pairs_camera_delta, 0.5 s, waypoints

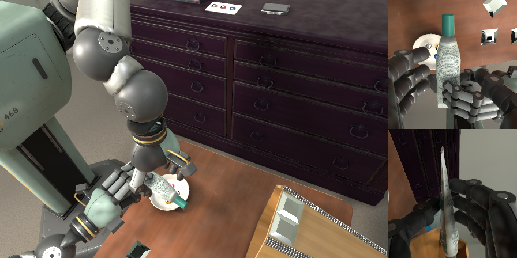R -124 112 633, 66 -60 45, -12 -67 -73, 11, tips 0 -22 145, 23 5 145, 0 7 146, -23 8 146. L -71 108 561, 3 67 74, -68 56 -48, 55, tips 0 37 145, 23 -35 146, 0 -36 147, -23 -36 147. Camera 698, -8 -66 -75

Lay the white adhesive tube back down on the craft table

R: position x=+0 y=+0 z=+0 rotation rx=-0.1 ry=+0.1 rz=-0.1 grip=-11 thumb thumb_x=+0 thumb_y=+10 thumb_z=-3 index index_x=+0 index_y=-6 index_z=-3 middle middle_x=+0 middle_y=-5 middle_z=-2 ring ring_x=+0 ring_y=-6 ring_z=-2 | L: position x=+2 y=+6 z=+6 rotation rx=-0.1 ry=-0.6 rz=-0.2 grip=+2 thumb thumb_x=+0 thumb_y=+1 thumb_z=+0 index index_x=+0 index_y=-1 index_z=+0 middle middle_x=+0 middle_y=-1 middle_z=+0 ring ring_x=+0 ring_y=-1 ring_z=+0
